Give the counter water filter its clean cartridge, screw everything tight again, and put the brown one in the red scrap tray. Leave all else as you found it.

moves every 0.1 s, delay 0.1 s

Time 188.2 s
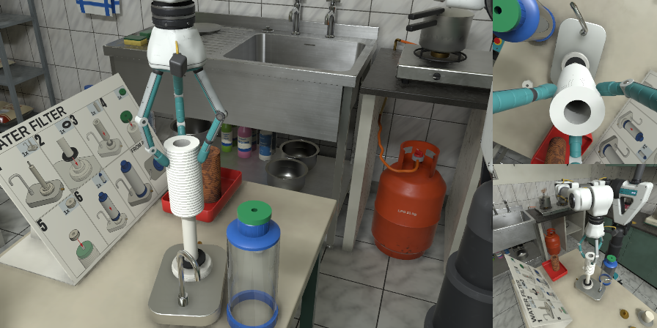C530 R476588410501600500406500535050t500471699i528517699m472517699e526523483

R501507498
R501507498
R501507499
R501506500
hold
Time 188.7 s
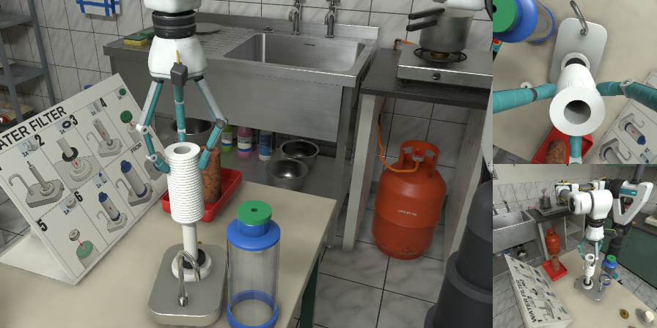C530 R476591410501600500406500535050t500471699i528517699m472517699e526525483

hold
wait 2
R501500498
R501502498
R501504498t500517496m528486490
R501506498
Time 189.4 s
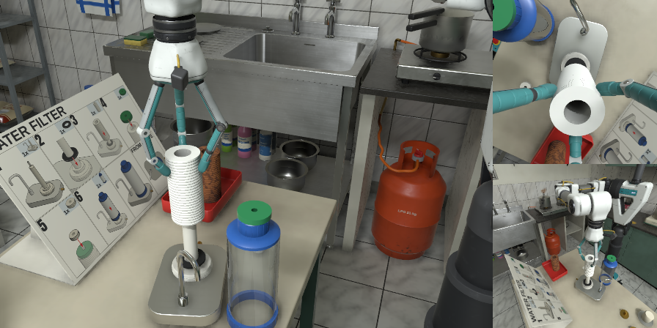C530 R476593410501600500406500535050t500471699i528517699m472517699e526525484

R501506498
R502507498
R502507498
R502507499
R501507499
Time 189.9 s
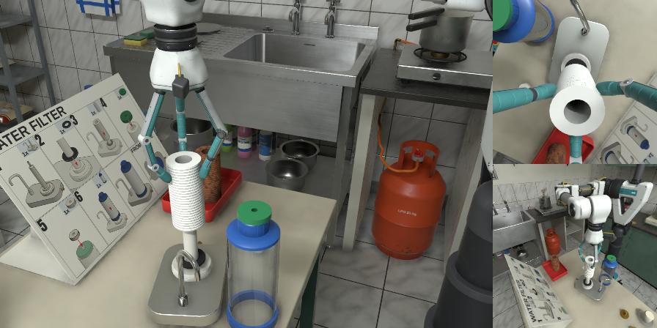C530 R476596410501600500406500535050t500471699i528517699m473517699e526527484

R501507499
R500507498
R500507498
R500506498
R500506498
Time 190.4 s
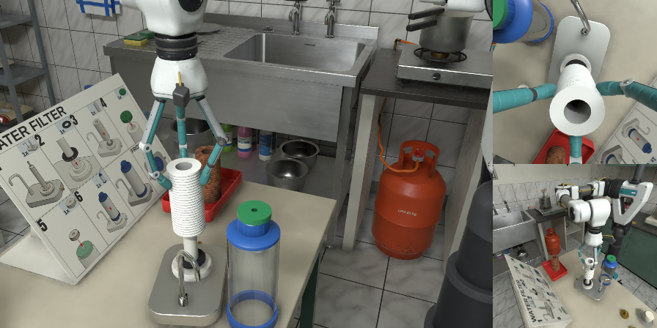C530 R476599410501600500406500535050t500471699i528517699m473517699e526528484

R501506498
R501507498
R501507499
R501507499
R502507498
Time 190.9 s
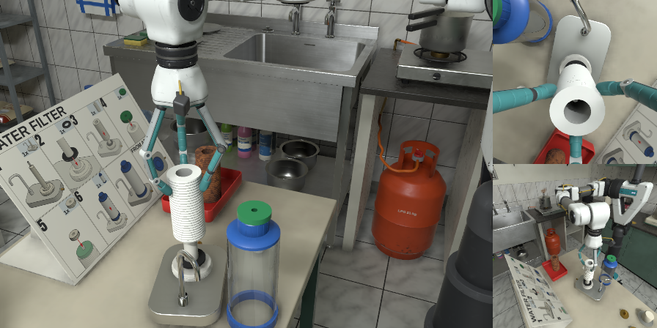C530 R476602410501600500406500535050t500471699i528517699m473517699e526530483

R502508498
R502508498
R501507499
R501506499
R501506499
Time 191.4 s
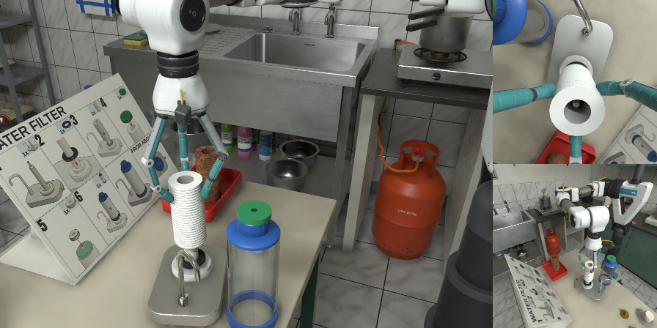C530 R476605410501600500406500535050t500471699i528517699m473517699e526532484

R501507499t501517496i471485490m527485491
R501507499
R501507499
R501506499
R502506499
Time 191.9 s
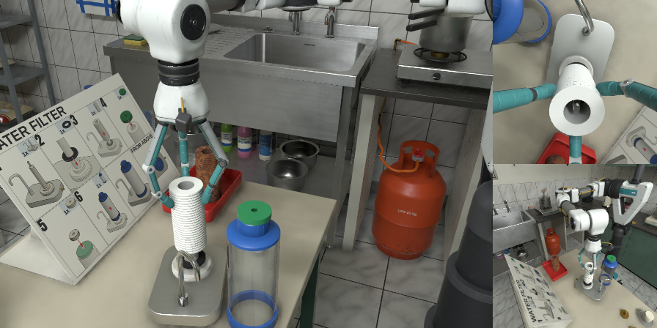C530 R476608410501600500406500535050t500471699i528517699m473517699e526533484

R502506498
R502506498
R502506499
R502506499
R502507499
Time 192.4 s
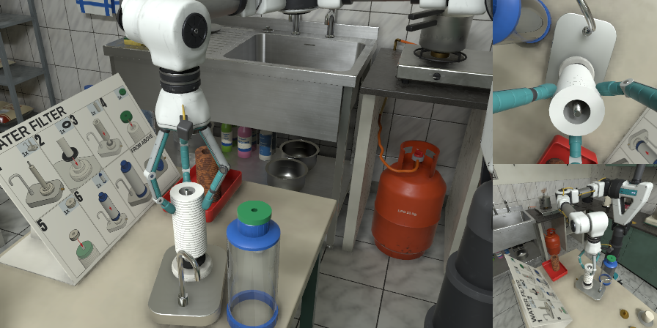C530 R477611410501600500406500535050t500471699i528517699m473517699e526535484

R501506499
R501506499
R501505498
R501504498
R501504498
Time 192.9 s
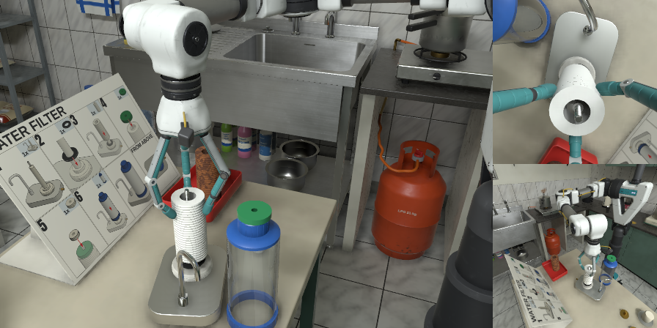C530 R477614410501600500406500535050t500471699i528517699m473517699e526536484

R501504498
R501504498
R501504499
R501504499
R501504498
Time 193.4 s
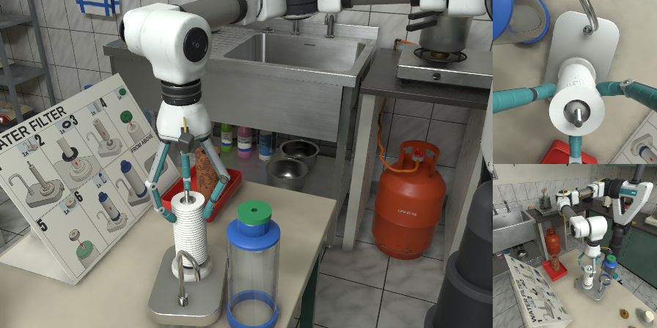C530 R477616410501600500406500535050t500471699i528517699m473517699e526537483

hold
hold
R501499499
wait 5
R500499498
Rt500513498i479488494m521489494
Rt500504499i493496498m507496498
Rt500499500i501500500m500501500
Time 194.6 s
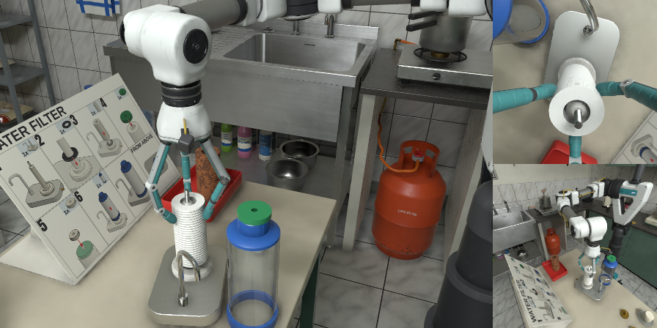C530 R477616410501600500406500535050t500471699i528517699m472516699e526537483

Ri501501500m499501500
Rt500499500i501501500m499501500
Rt500498500i501501500m498501500
Rt500493500i505503500m495503500
Rt500487500i510505500m490505500
Rt500488500
hold
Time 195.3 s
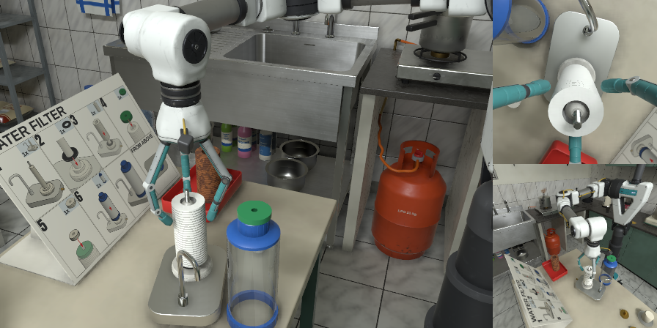C530 R476616410501600500406500535071t500459699i537522699m463521699e526537483

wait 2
R501498499
R501491498
R501484498
R500478497
R500476498t500502500i498499500m502499500
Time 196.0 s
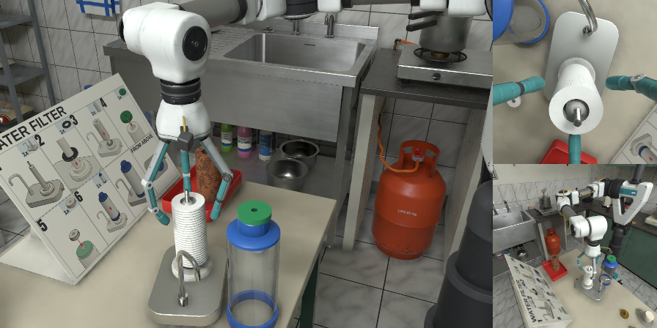C530 R476614410501600500406500535079t500454699i540523699m460523699e526536483

R500474498t500506500i493496500m507496500
R501472498t500501500i499499500m501499500
R500471498
R500471498
R499478499
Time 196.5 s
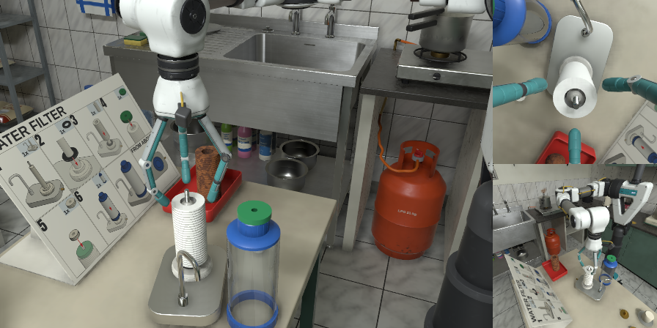C530 R476605410501600500406500535073t500456699i537521699m463521699e526532483

hold
hold
hold
hold
R511493492t500502500i498499500m502500500
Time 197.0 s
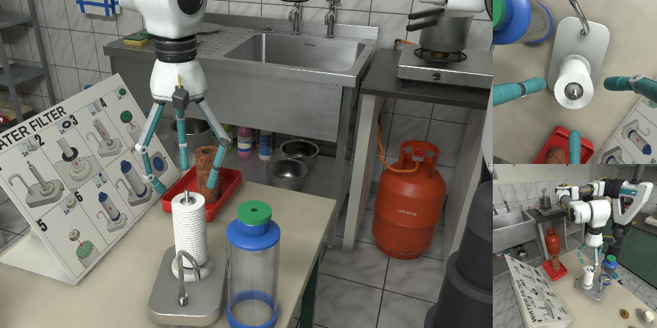C530 R476599410501600500406500535075t500456699i538522699m462522699e526529483

R522487485t500506500i493496500m507496500
R531481478t500502500i499499500m501499500
R535479475t500506499i493496499m507496499
R534483474t500499500i502501500m498501500
R533490475
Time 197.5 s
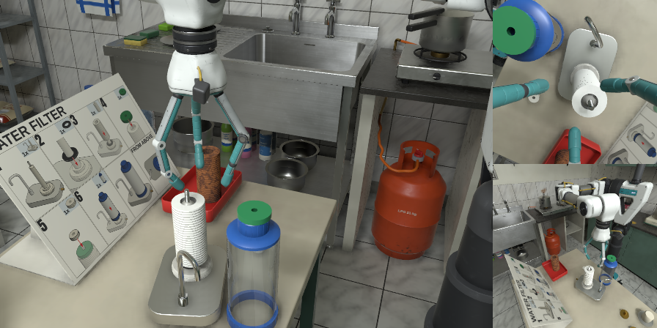C530 R483595405500600500406500535067t500460699i535520699m465520699e525527483

R532495476t500497501
R531497475
R531498474
R530499475
R526502479
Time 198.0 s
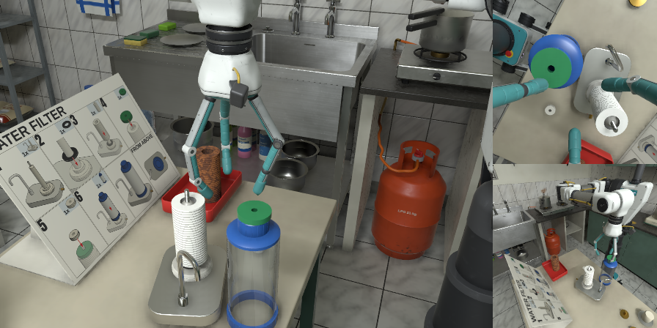C530 R496592394500600500406500535069t500459700i536520699m464520699e524525479

R521505483
R517507487
R514507489
R510505492
hold
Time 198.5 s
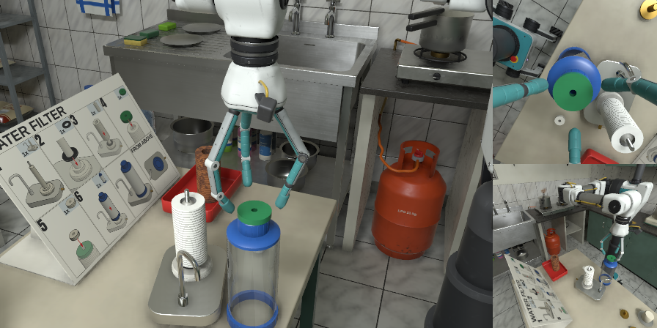C530 R503594389500600501406500535069t500459700i536520699m464520699e523526475

hold
hold
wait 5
R501502499t500503499i497499500m503499500
R500505499t500509499i489494499m511494499
R500508499t500503500i497498500m504498500
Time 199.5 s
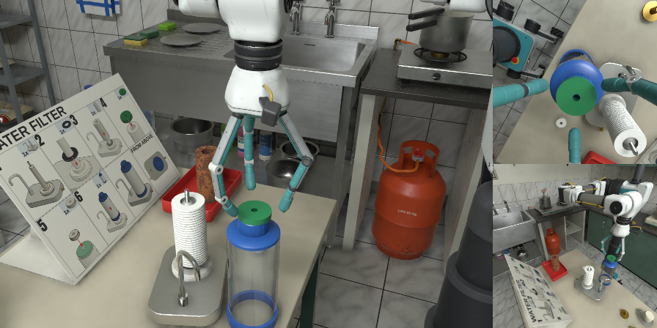C530 R504595388501600500406500535067t500460699i535520699m466520699e522527475

R500508499t500508499i490494498m510494498
R501508500t500496501i505503501m495503501
R501507500
R501507500
R500507500
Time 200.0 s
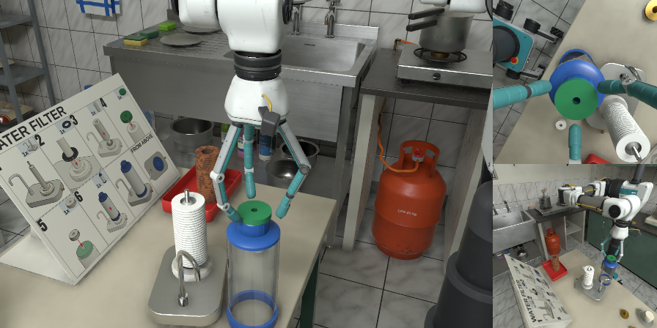C530 R504599389501600500406501535062t500462700i532519699m468519699e523529475

hold
R500503499
hold
hold
hold
hold
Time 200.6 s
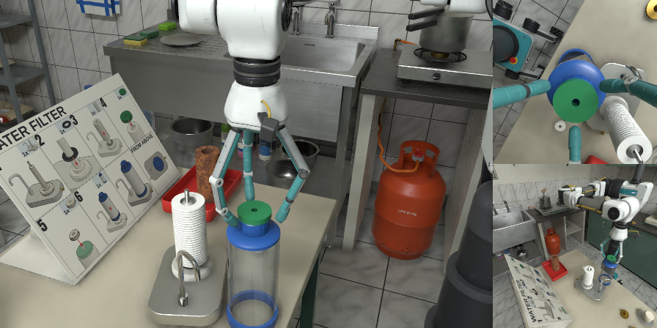C530 R504600389501600500406500535064t500461700i533519699m467519699e523530475

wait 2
R501499498t500503500i498499500m502499500
Rt500505500i496497500m504497500
Rt500505500
Rt500506500i496497500m504497500
Rt500506500i496498500m505498500
Rt500506500i496498500m505498500
Rt500506500i496498500m505498500
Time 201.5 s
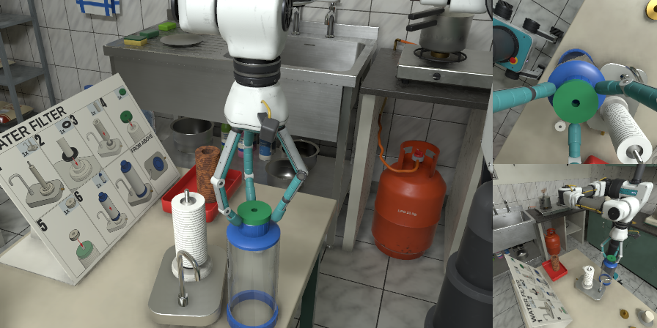C530 R504600389501600500406500535051t500469700i528516699m472516700e523530475

Rt500501500i499500500m501499500
Rt500505498i494496498m506496498
Rt500509497i488493497m511493497
Rt500512497i485491496m515491496
hold
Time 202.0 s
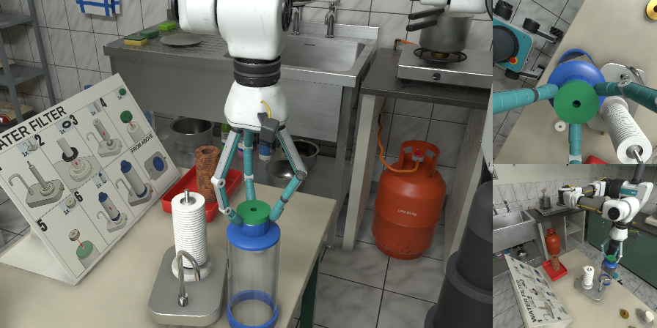C530 R504600389501600500406500535046t500472699i527516699m475515699e523530475

hold
hold
Rm514492496
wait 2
R501495498
R501492498
R501489498
R499489499
R491491505
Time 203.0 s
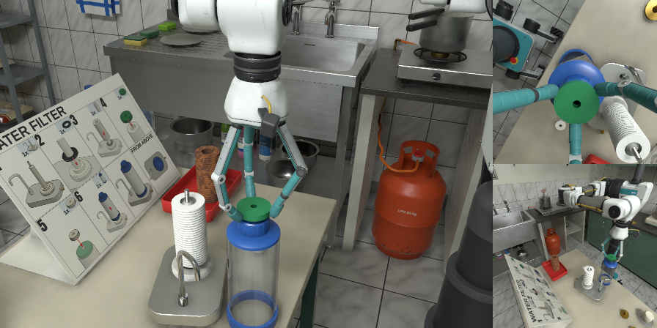C530 R504598389501600500406500535045t500473699i526516699m475515699e523529475

R482494512
R476496519
R473497522
R473497523
R473497521
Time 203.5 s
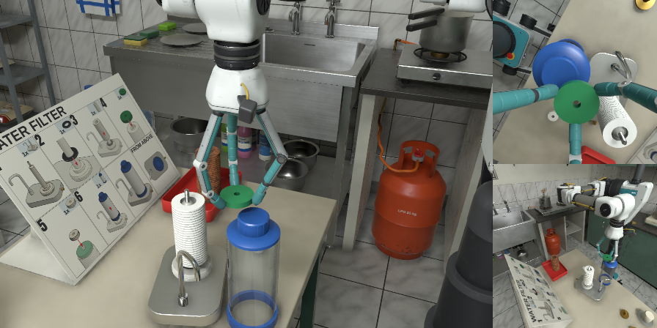C530 R497596394501600500406501535045t500473699i526516699m475515699e524528478

R474499520
R474501518
R475503518
R474503517
R475503518
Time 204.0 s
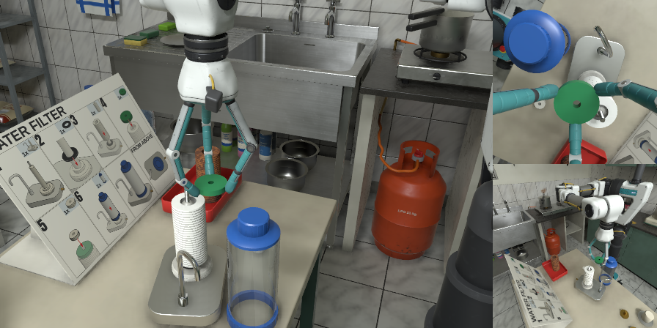C530 R487597402501600500406501535045t500473699i526516699m475515699e525528482

R476504517
R482504514
R487505509
R491505506
R493505504
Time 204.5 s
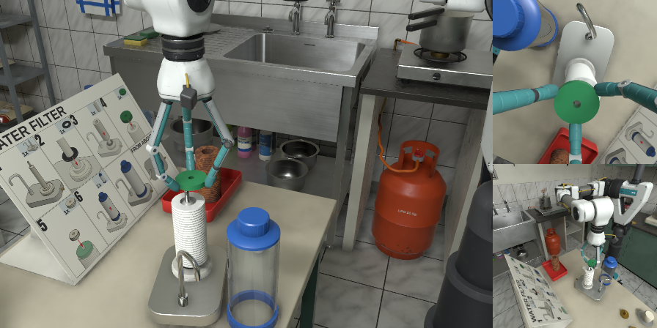C530 R478599408501600500406501535045t500473699i526516699m475515699e526529483

R494506504
R494506503
hold
R498502500
hold
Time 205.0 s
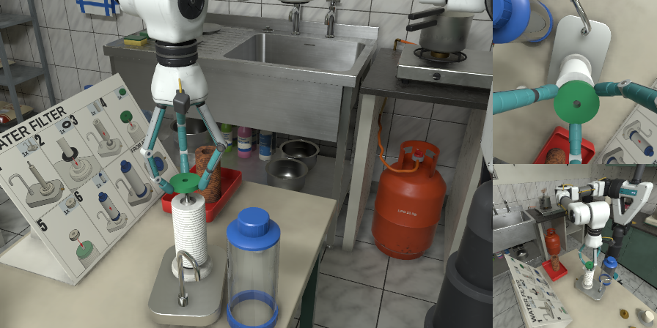C530 R476601410501600500406501535045t500473699i526516699m475515699e526530484

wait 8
R501500499
R502501499
R502503498
R502503498
hold
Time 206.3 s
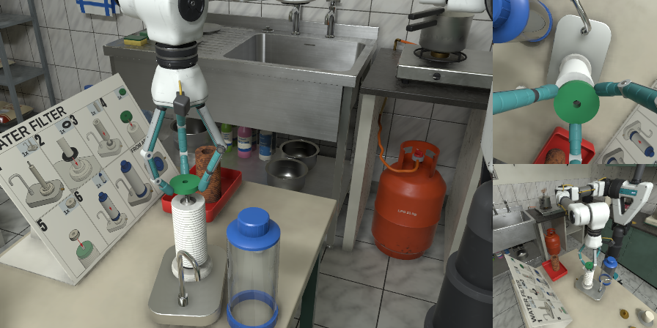C530 R476602410501600500406500535045t500473699i526516699m475515699e526530484

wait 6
R502499499
R502500499
R502500500
R502500500
R502500500
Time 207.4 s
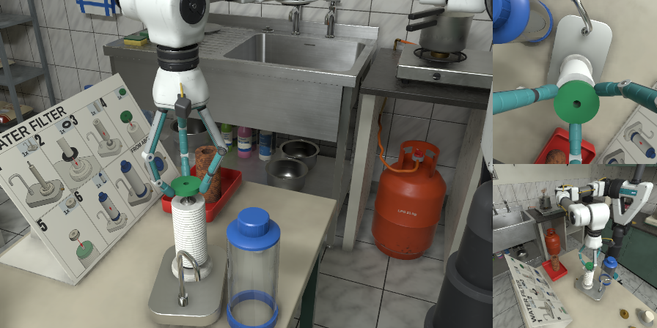C530 R476603410501600500406500535045t500473699i526516699m475515699e526531484

R502502499
R501503499t500510498i485491496m515492496
R501503499
R501502499
R501502499
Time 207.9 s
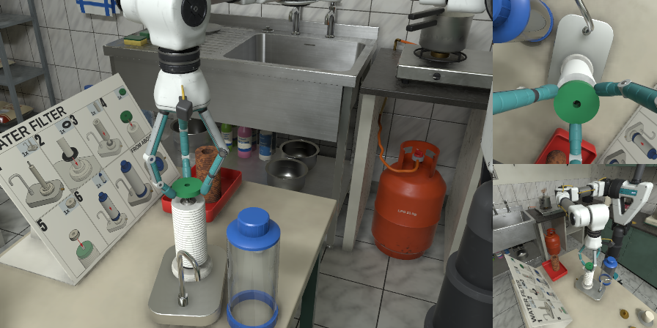C530 R477604411501600500406500535045t500473699i527516699m475515699e526531484

R501503499
R501503500
R501502500
R501502500
R501502499
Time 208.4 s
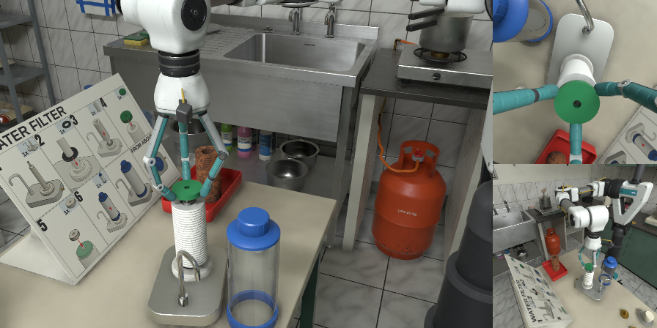C530 R477605411501600500406500535045t500473699i527516699m476515699e526532484

R501503499
R501503499
R501503499
R502503499
R502503499
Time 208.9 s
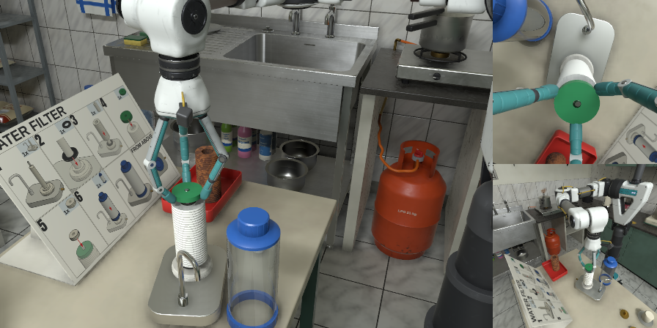C530 R477606411501600500406500535045t500473699i527516699m476515699e526532484

R501503498
R501503498t500509498m514490495
R501498499
hold
hold
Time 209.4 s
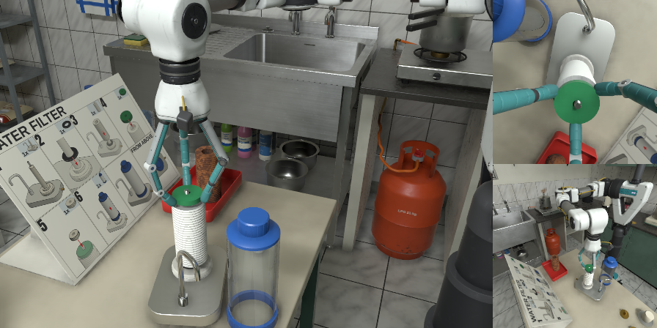C530 R477607411501600500406500535045t500473699i527516699m476515699e526533484

hold
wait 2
R501499498
R500500497
hold
R500501497
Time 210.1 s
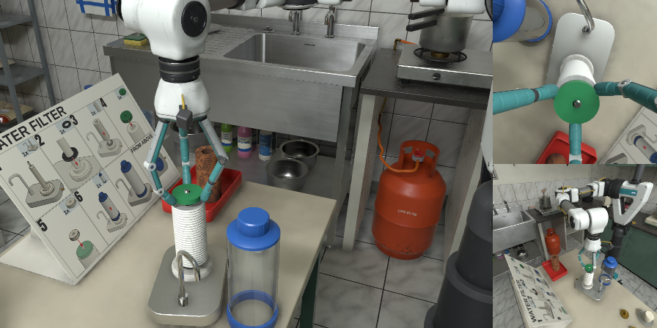C530 R476607411501600500406500535045t500473699i527515699m476515699e526533484

R499502498
hold
R500502498
R501502498
R501503498
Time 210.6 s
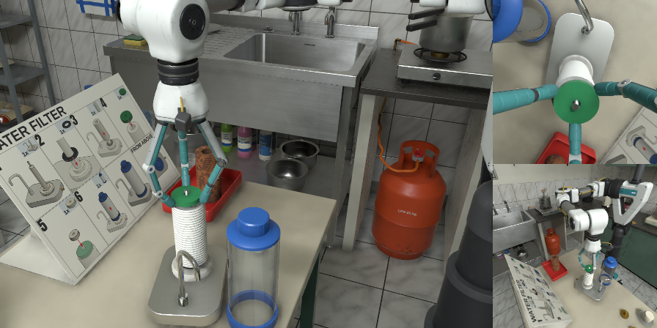C530 R476608410501600500406500535045t500472699i527515699m475515699e526533484

R501503498
R501503498
R501503499i484492495m514492496
hold
R501499499
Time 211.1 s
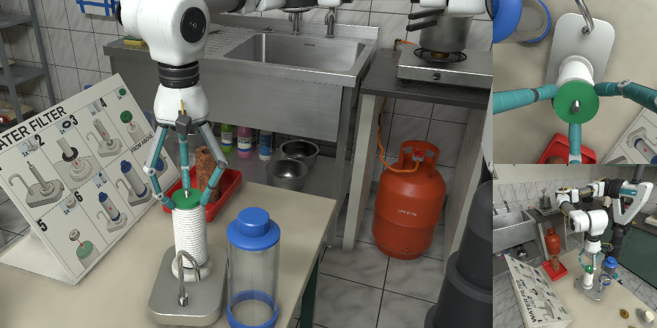C530 R476609410501600500406500535045t500472699i526516699m475515699e526534484

hold
hold
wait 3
Rt500507498i490494497m510495497
Rt500502499i497498499m503498499
Rt500499500i501500500m499500500
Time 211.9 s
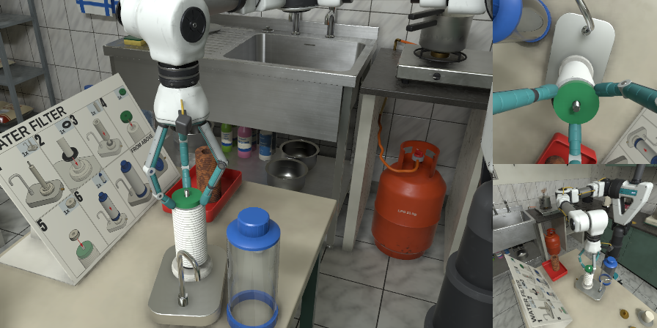C530 R476609410501600500406500535045t500472699i526516699m475515699e526534484

Rt500499500i501501500m499500500
R500499498t500498500i501501500m499501500
Rt500497500i502501500m498501500
Rt500492500i505503500m495503500
Rt500490500i508504500m492504500
Ri505503500
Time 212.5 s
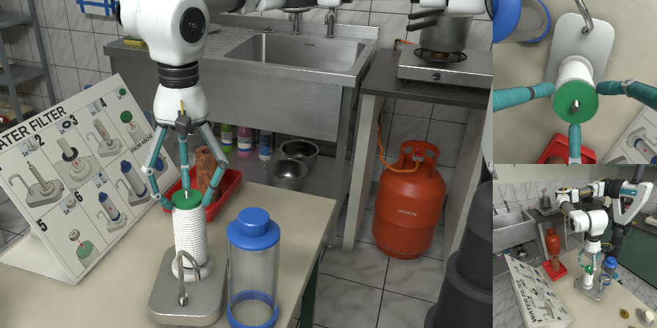C530 R476609410501600500406500535054t500467699i530518699m471516699e526534484

hold
R501497499
R501490499
R501481499
R501474499
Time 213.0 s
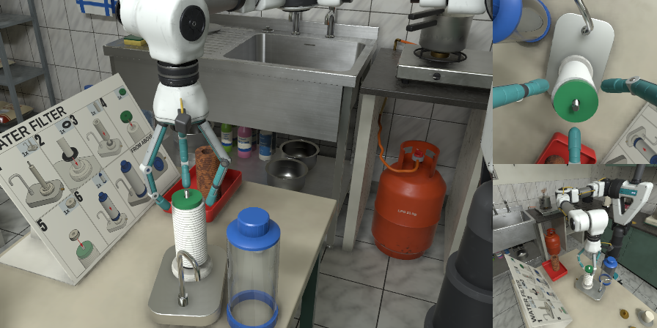C530 R476608410501600500406500535067t500460699i535521699m465520699e526533484

R501472498i501500500
R501478498
hold
hold
hold
